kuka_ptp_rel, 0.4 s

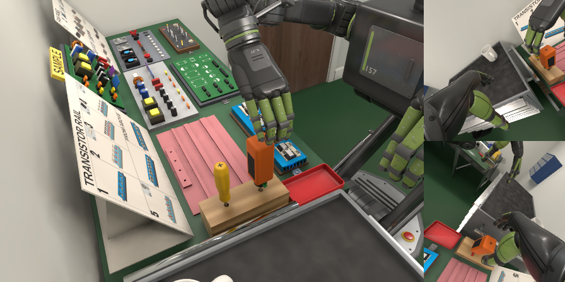R joints 110 2 -78 42 119 -84 -37, 540 72 1067, -1 0 -100, 9 100 0, 80, tips 15 0 124, 21 95 125, 4 94 125, -13 95 122, -28 96 107. L joints 102 50 -46 98 76 -115 38, 458 290 1123, 0 0 -100, -100 0 0, 96, tips 15 12 123, 21 -106 124, 4 -106 125, -13 -107 122, -28 -104 102. Torso joints 274. Base. Camera 814 425 1431, -30 -67 -68, -87 49 -10

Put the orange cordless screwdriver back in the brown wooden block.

R: PTP_REL {A1 -0.03, A2 -1.50, A3 0.04, A4 -2.86, A5 -0.09, A6 -0.62, A7 -1.66}
R: GRIP(80.3)
